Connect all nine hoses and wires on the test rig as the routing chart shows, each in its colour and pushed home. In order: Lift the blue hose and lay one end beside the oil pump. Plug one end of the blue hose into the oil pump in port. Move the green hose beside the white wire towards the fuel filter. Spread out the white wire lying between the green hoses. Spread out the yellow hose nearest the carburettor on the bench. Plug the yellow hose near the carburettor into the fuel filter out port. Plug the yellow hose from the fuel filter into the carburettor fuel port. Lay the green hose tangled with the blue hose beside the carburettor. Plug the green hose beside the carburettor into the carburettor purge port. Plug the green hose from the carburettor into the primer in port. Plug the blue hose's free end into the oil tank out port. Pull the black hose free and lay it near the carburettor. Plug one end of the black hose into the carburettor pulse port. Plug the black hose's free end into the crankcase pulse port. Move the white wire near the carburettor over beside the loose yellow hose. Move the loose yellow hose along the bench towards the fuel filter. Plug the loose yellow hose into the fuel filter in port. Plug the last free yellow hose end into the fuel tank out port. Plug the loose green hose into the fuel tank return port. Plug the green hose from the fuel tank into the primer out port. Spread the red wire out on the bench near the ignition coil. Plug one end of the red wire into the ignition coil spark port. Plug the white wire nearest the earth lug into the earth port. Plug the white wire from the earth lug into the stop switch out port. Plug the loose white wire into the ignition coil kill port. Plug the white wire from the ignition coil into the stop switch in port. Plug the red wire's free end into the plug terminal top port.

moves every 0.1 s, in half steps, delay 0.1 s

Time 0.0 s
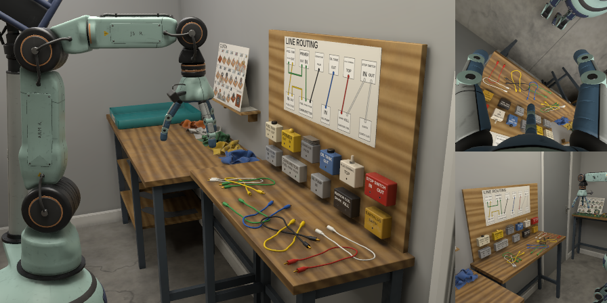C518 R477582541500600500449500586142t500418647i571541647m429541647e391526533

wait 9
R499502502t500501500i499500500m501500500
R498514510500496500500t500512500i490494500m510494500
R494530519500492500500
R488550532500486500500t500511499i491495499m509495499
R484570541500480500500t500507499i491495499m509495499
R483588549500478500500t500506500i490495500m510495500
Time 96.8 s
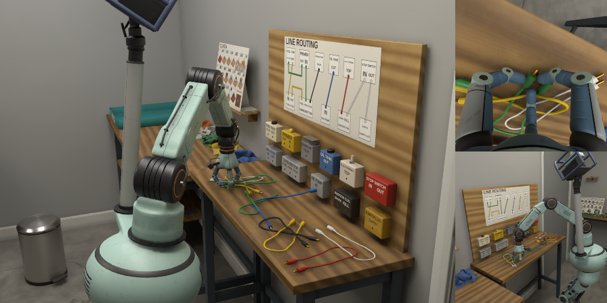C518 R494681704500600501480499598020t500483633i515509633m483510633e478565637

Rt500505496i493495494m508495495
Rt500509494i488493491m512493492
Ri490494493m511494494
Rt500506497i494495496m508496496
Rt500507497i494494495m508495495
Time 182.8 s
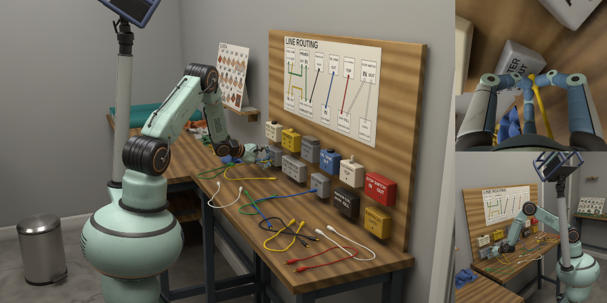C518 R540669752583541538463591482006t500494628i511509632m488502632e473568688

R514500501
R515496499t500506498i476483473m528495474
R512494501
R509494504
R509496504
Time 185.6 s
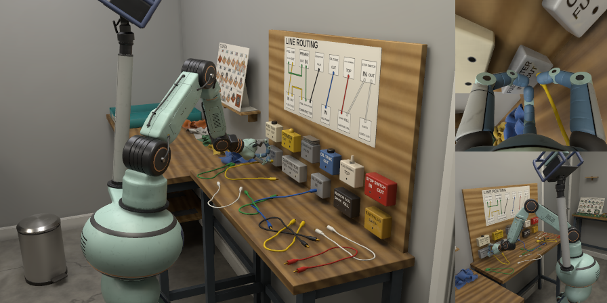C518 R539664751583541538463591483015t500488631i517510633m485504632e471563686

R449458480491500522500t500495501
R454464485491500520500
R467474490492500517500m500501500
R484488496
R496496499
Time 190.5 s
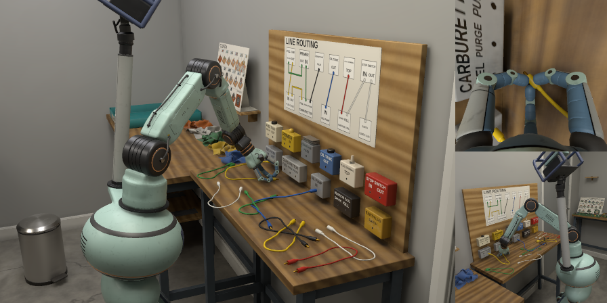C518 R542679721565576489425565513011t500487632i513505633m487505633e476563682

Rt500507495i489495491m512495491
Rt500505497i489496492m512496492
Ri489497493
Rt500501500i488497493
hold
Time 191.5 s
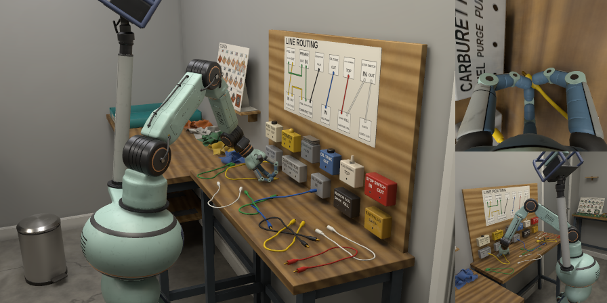C518 R542679721569572488429570512007t500492628i513503632m487503632e475564683

R498494501495500476500
R498494501497500477500t500500501
R500492502497500485500
R500488500499500496500
R500482498501500502500m512498492
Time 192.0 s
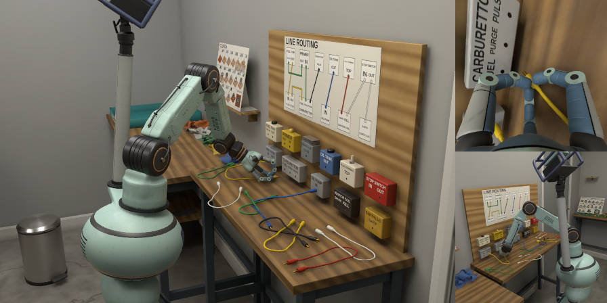C518 R542677722581558487443582510007t500492628i513503631m487503632e474567688

R500476500501500506500
R502474500502500509500
R500478500502500511500
R500484500
R500492500
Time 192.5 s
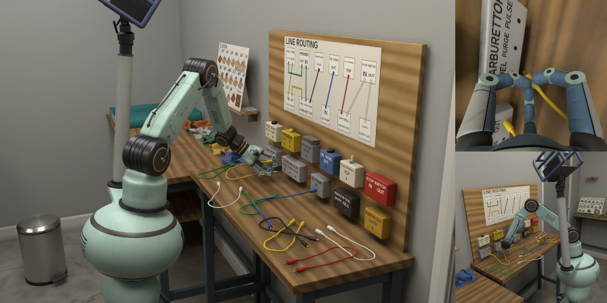C518 R542672722577562487439578511007t500492629i513503631m487503631e472562684

Rm512499492
hold
hold
hold
Ri487499492m512499493
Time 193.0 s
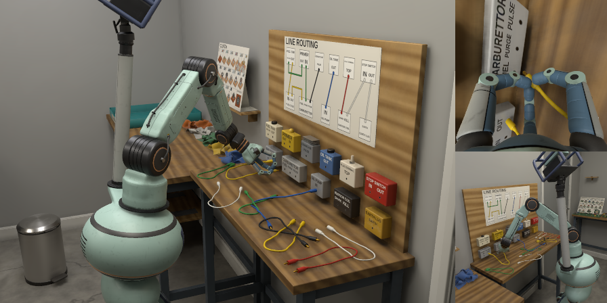C518 R542671722577563487438578510007t500492629i513503631m488503631e472561683

R502500500500498500500
R506498501500488502500
R508498502501476506500
R510498500500464508500i488498492
R512498501500460508500
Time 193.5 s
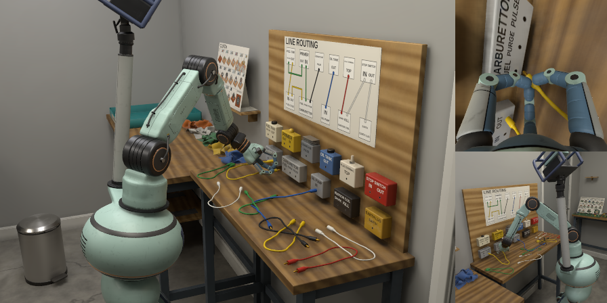C518 R543670722576564494436576505006t500492629i512504631m488503631e473559681

R510498500500464508500
R508498502501470506500
hold
R500498500500494502500
hold
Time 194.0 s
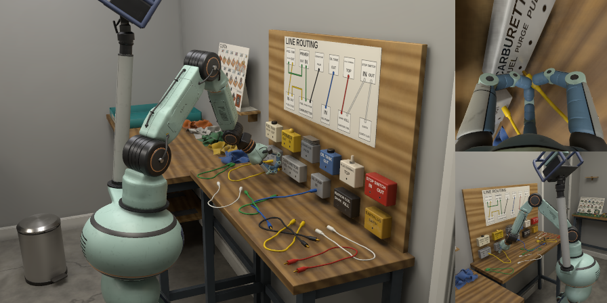C518 R545670723571569515433573486007t500492629i512504631m488503631e475554673

R500500500
hold
hold
R506500501
R510502500501502502500
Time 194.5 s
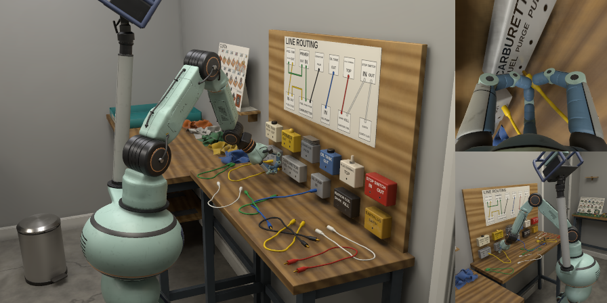C518 R545670723571569515433572485007t500492629i512504631m487503631e475554673

R512502501
R512502501500500502500
R508502502m513500493
R503502503
R501502504
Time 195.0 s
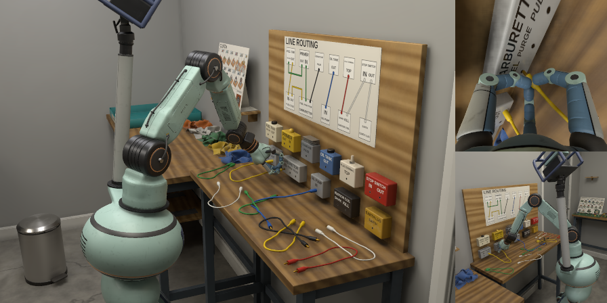C518 R548671723570570515431571486007t500492629i512504631m487503632e477555673

R501504506t500501499i489497493m512498493
R503504505m512498492
R503504503
R503502497501500494500
R503498495503498486500
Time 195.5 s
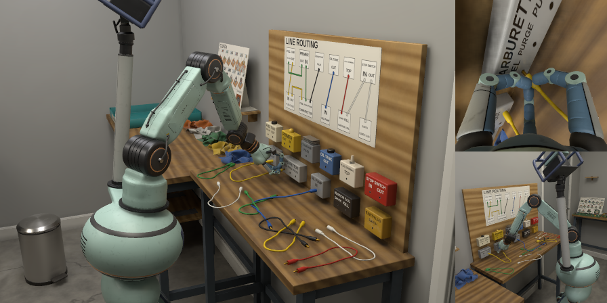C518 R548671724570570515431571486006t500493628i513504631m487503632e477556674

R506494493504496484500
R505494495504498484500
R505496497502500490500
R500500500500500500500
hold
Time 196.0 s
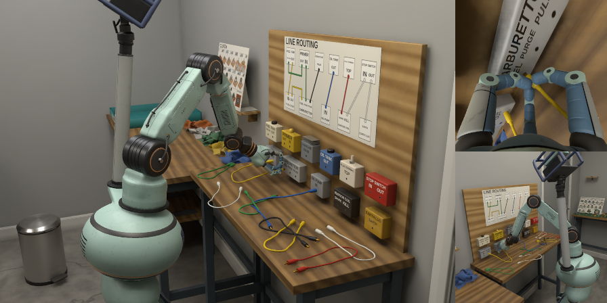C518 R549670723577562518440579486006t500493628i513503631m488503631e477557675

hold
hold
hold
R504500499
R506500499500498498500
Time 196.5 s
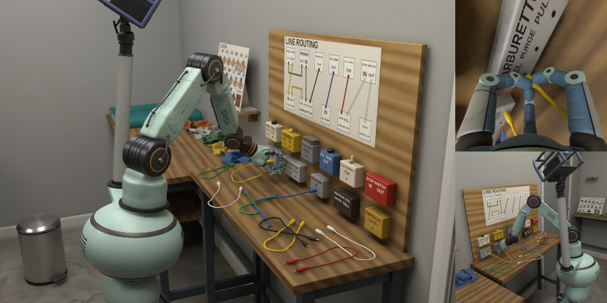C518 R549670723576562518439578486006t500493628i513502631m488503631e477557674

hold
R504500501500500498500m511497493
R500500500500500500500
hold
hold
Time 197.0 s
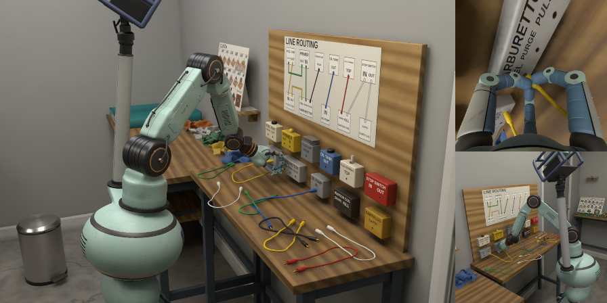C518 R550670723577562519440579486006t500493628i513502631m488504632e477557674

hold
hold
R502500500
R502498500500500498500
hold
hold
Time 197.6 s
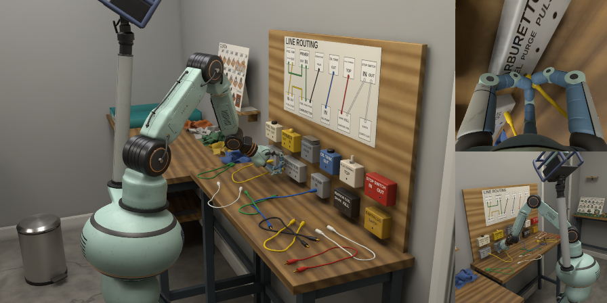C518 R550670723577561519440579486006t500493628i513502631m488504632e477557674

hold
R502500500499500494500t500504497i483496488m517494487
R502500500501498486500t500509493i477492480m523490479
R502502500504498482500t500509493
R502500500506496483500t500508495i476493480m523489478
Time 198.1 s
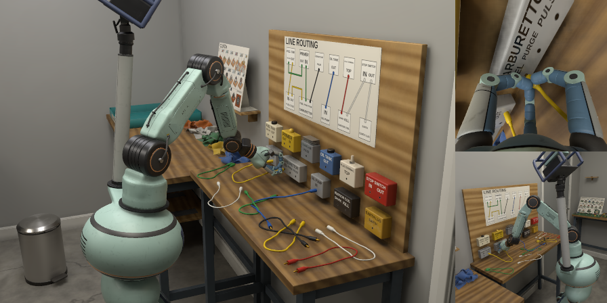C518 R550670723580557519445582486005t500494626i513501631m488504632e478558675

R502502500506496483500t500508497i478494483m522490481
R502500500504496482500t500506499i480495487m520492485
R500500500499500504500
R500500498497502512500t500507497i479494484m520491483
R500500498m521490482
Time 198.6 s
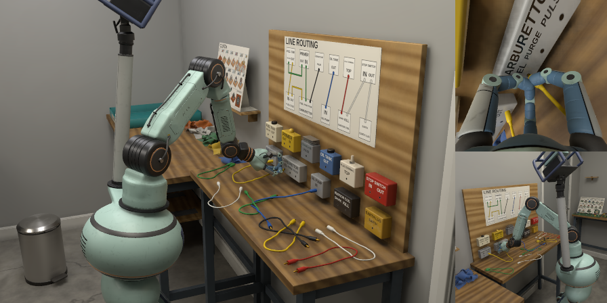C518 R550670724584550523452587487000t500497626i510500630m491503631e479561677

Rt500508496i478494483
Rt500506497i480495485m520492484
Rt500498506i494503502m501503501
Rt500494506i500504502m499504501
Rt500484506i507507501m493507501
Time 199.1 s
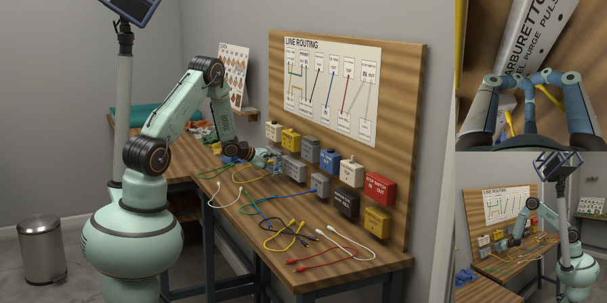C518 R550670724583550522451586487001t500497629i511500633m489503633e478560677

R500502500m494506499
R496502499502498492500t500490501i506507499m494505499
R495502497504496482500i502506500m497502500
R493502496506494477500i500503500m499500500
R491504496508492475500
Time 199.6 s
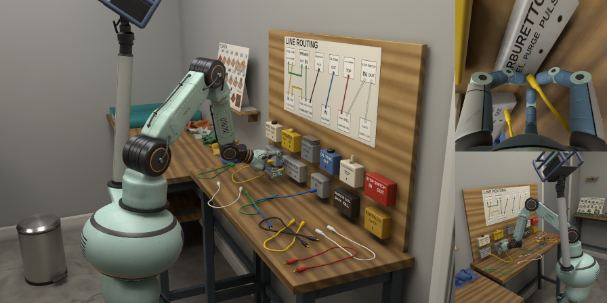C518 R549670723587543525459590488022t500481633i517509632m483510632e479562678

R491504496508492475500m501500500
R493504496508492477500
R495502497506494483500
hold
hold
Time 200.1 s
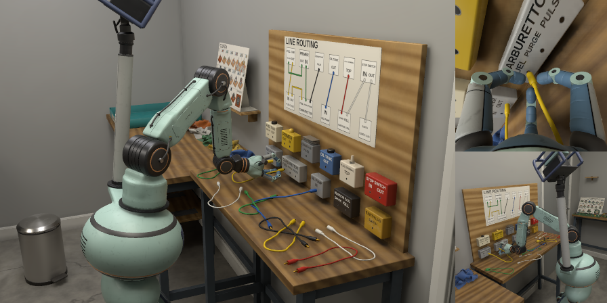C518 R548670722591525533477597492022t500481633i516509632m484510632e482570683

hold
Rt500502500i498499500m502499500
Rt500505500i496498500m504497500
hold
Rt500504500i496498500m504497500
Rt500504500i496498500m504498500
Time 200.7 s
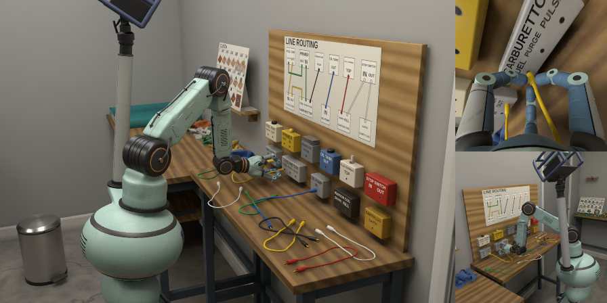C518 R548670722591524533477597492015t500485633i514508632m486508632e483570683

Rt500504500i496497500m500500501
Rt500504500i496497500m499501500
Rt500505500i500500499
Rt500505500i501501500m500500499
Rt500505500
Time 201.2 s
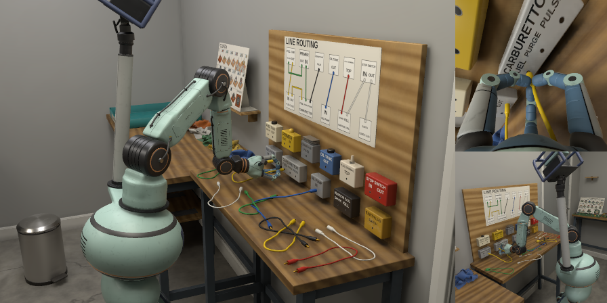C518 R548670722591524533477597492007t500492633i510506632m487508633e483570683

Rt500503497i493496496m507496495
Rt500506494i487492491m513492491
Rt500509491i484490487m517490487
R502500500t500511490i482490485m519490485
R503498503t500512489i481491483m520489483
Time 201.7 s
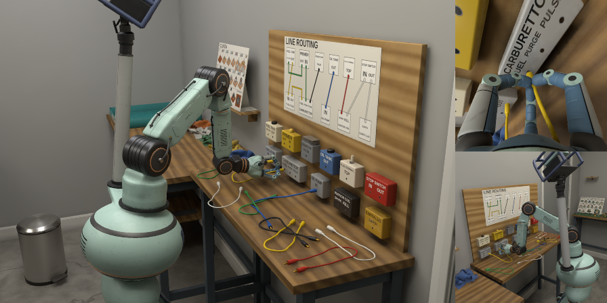C518 R547670722591524533477597492005t500494632i510504632m487507633e483570683

R507496504t500510493i484491487m515492488
R508496502i484491488m513492489
R510498502t500501503i498499503m497501503
R509500504i497499502
R511500505t500502502
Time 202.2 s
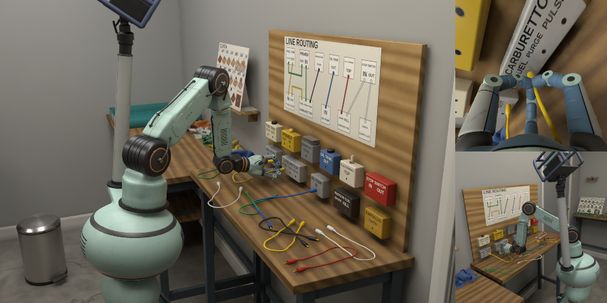C518 R548669722591525533477597492000t500496630i507504631m493505631e483570683

R511502507t500504501i496498500
R511502505
R514504503
R514504501
R516502502i495496499
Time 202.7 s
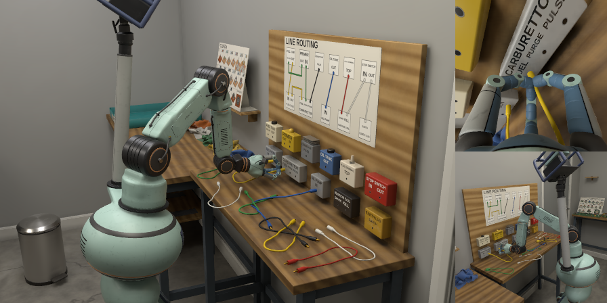C518 R548669723591524533477597492001t500498632i508506633m489507633e483570683

R516498502
R515496506t500504497i494495495m507496495
Rt500511491i485489486m516490487
R515502508t500517484i477485476m523486477
R513504507t500518484i477484475m523486477
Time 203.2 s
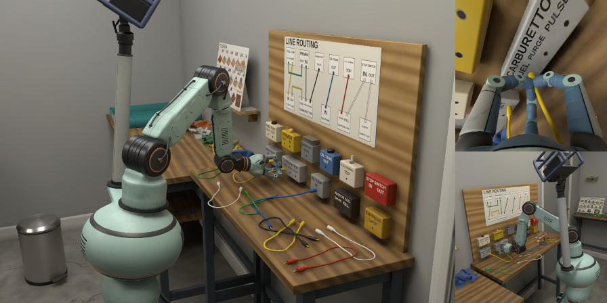C518 R549669723591525533477597491000t500499631i507506632m491506631e483569682

R511504505t500517485i477484477m521487479
Rt500517486
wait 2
R504504501
R496504499
R494504499
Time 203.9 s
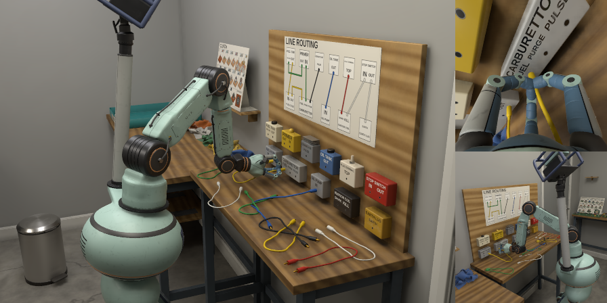C518 R549669723591524533477597492000t500499631i506506631m492505631e483569682

R497502497t500517485
hold
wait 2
R500500500t500516486i479485478m520488480
R500498500t500506492i488491487m512493488
R496486501t500488501i503500497m497501498
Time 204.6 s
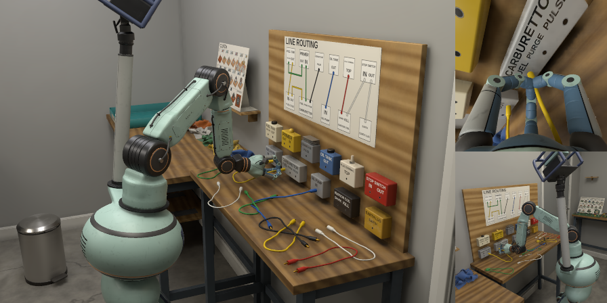C518 R549669723591524533477597492000t500499631i506506632m492505631e483570683

R492472500t500482501i513505501m489506501
R486462497499500504500t500482503i514508502m487508502
R482458496496500509500t500488502i511506503m490506503
R475460492493500519500i505503501
R470464489489500528500
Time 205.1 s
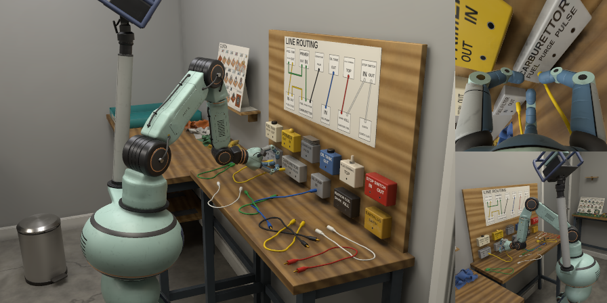C518 R545661722590529532472596490028t500478633i520511633m481511632e478562679

R464468485488500532500
R464472485488500532500
R472480489489500528500
R481486493493500521500
R490492498497500512500
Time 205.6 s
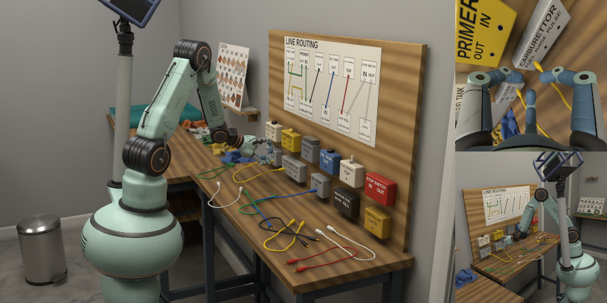C518 R537654719579555528448584481030t500477633i520512633m480511632e468545665

hold
hold
hold
R498502493505510503500t500498499i501500500m499501500
R493504486514524510500
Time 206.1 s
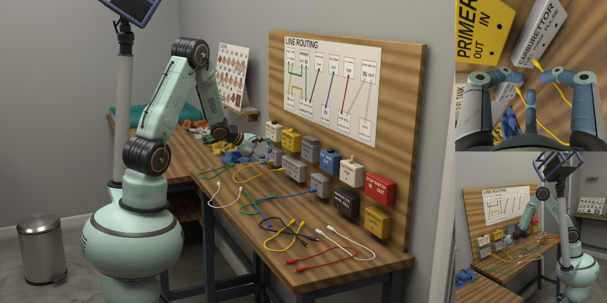C518 R536654718577558528446582480030t500477633i520512633m480511632e466543663

R487506478523540516500
R485508470532556522500
R482508463539570526500
R483508461543578525500
R481506458547584526500
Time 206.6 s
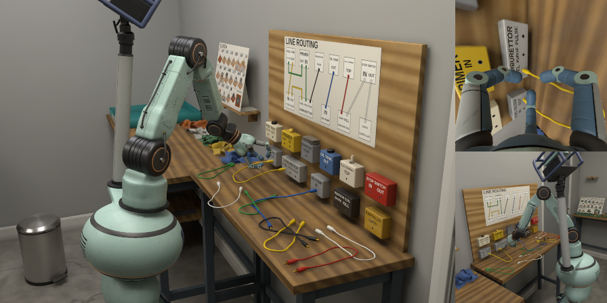C518 R532656710574567508435568534033t500476632i521512633m479512632e464542663

R483502459548586524500
R483496459548590524500
R485494461546590521500
R487496468539576518500
R492498475530558513500
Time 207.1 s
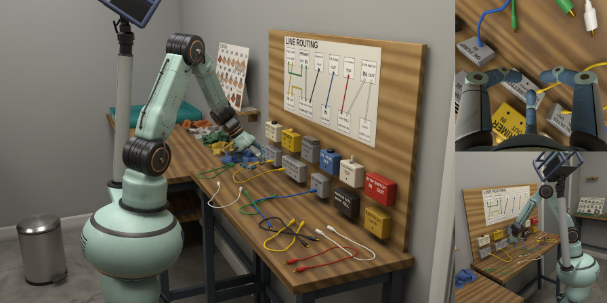C518 R527656699556582487481527594033t500476632i521512633m479512632e463539658

R493496480524550512500
R491498479522550511500
R491498477522550511500
R493498478522552511500
R491500479522552511500
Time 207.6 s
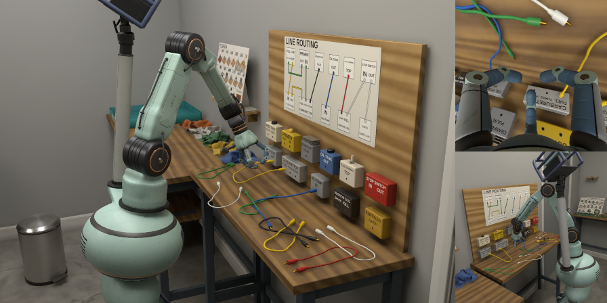C518 R524656693541590484522507597033t500476632i521512633m479512632e463537654

R491502479522552511500
R491502479520552513500
R493502480520554513500
R493504480520554513500
R491504479519556515500
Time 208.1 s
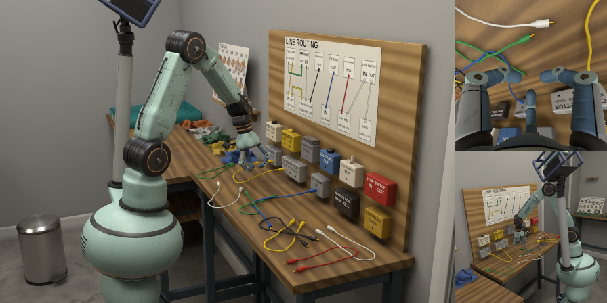C518 R521657688523596487567494574033t500476632i521512633m479512632e464536649

R488508474521568517500
R487512470522578520500
R490510475519566517500
R494506484512544511500
R498504493505522505500
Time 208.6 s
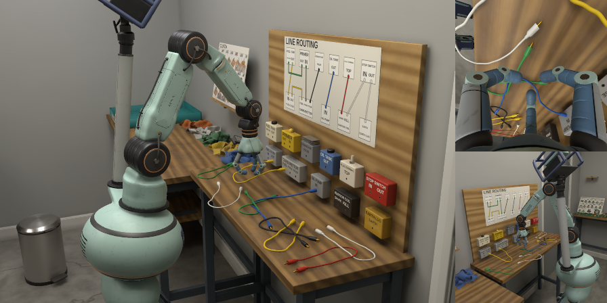C518 R517659681502600499599498516033t500475632i521512633m479512632e466536645

R499502498501506502500
R500500500
hold
hold
R498512501500498500500
R495528505500494500500
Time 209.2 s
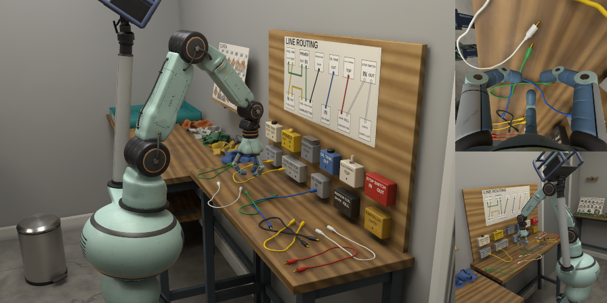C518 R517659680500600500599500510033t500475632i521512633m479512632e466536644

R491544510500492500500
R487556513500490500500
R487562513500490500500
R491560512500492500500
R494546507500494500500
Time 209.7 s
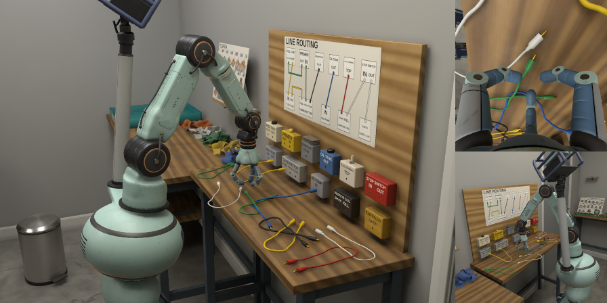C518 R514672683500600500598500518033t500475632i521512633m479512632e472540650

R497534503
R498524501
R500520500
hold
hold
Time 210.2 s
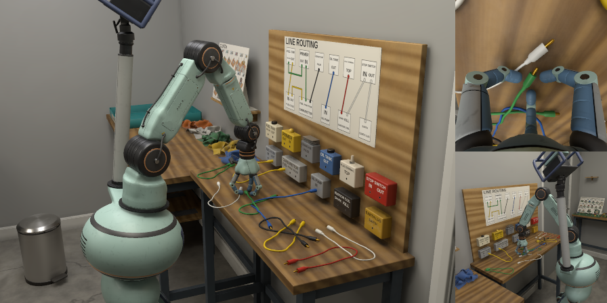C518 R513681684500600500598500520033t500475632i521512633m479512632e477545654

Rt500506500i494497500m505497500
R500502500t500502500i498499499m502499499
Rt500504498i495498497m505497497
Rt500509500i495498500m504498500
R500500500t500509501i497498501m503498501
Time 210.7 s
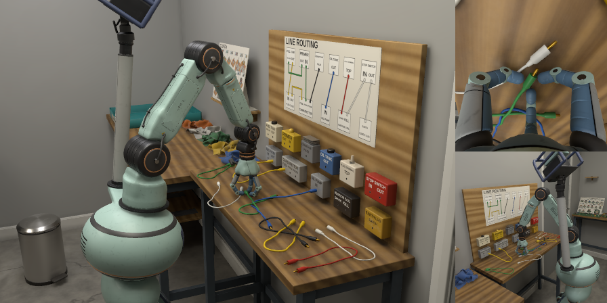C518 R514681684500600500598500520026t500479632i518510632m482510631e478545654

Rt500502502i497498502m502499502
Rt500496500i501500500m504498500
Rt500495500
Rt500502499i497498498m502499499
Rt500507497i492495495m505497496
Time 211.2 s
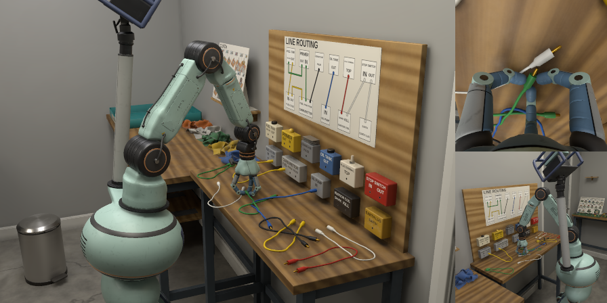C518 R514681684500600500598500520018t500482632i516509633m487508632e478545654

Rt500510495i488493492m508495493
Rt500508496i491494494m507495494
Rm506495495
R500494500m506495496
R502482500500502500500t500508496i495494496
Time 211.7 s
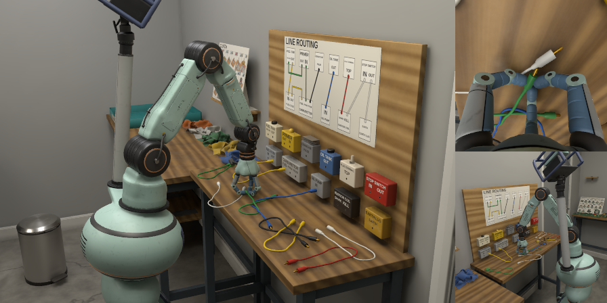C518 R513681684500600500598500520010t500485631i509508630m490507630e478545654

R502470500500504500500i494494496
R500460498500504500500
R501450496500508500500
R501438494500516500500m507494495
R501430494500522500500
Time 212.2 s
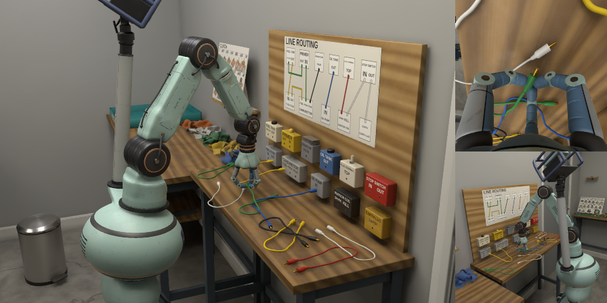C518 R514672684500600500599500516010t500485632i508508630m490508630e472541650

R503426495502524500500
R503422495504524501500
R501422494506524501500
R499424496508522502500
R499424496508522500500
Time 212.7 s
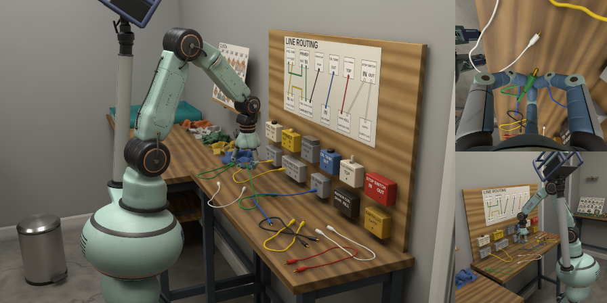C518 R514652682500600503600500494009t500485632i508508630m490508631e461533641

R499424496509520498500
R499422496509520498500
R501422496509520498500
R501424496509520498500
R501424496511520498500
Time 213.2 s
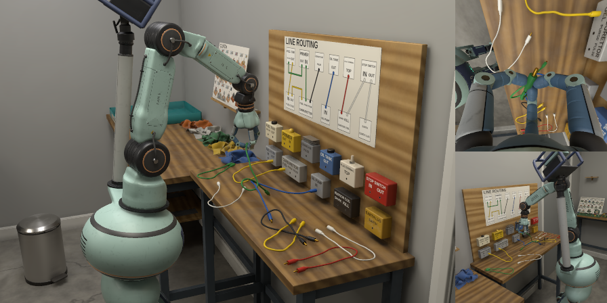C518 R514631681504599512597499475009t500485632i508507630m491508631e448528631

R500424498511520498500
R502422500511518497500
R500422500512518495500
R500422502512518495500
R499424504514518495500
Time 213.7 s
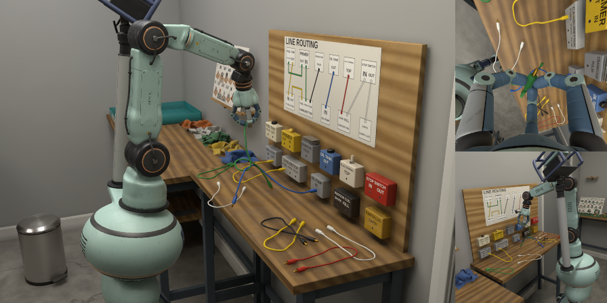C518 R515612681509597520591500459009t500485632i508507630m491508631e436526624

R501426506514516493500
R500426508514516491500
R500424510514516491500
R498422510515516489500
R498422510513514489500i496494496m505493494
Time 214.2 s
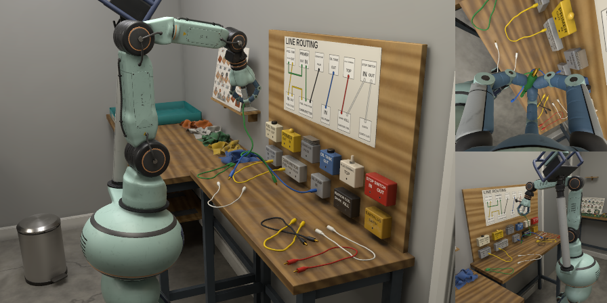C518 R515589683521592532583500444009t500485632i508507630m491508631e427526619

R498424508513514489500
R501426506515516489500
R499430504513514491500
R499438504511512490500
R499456504508510494500
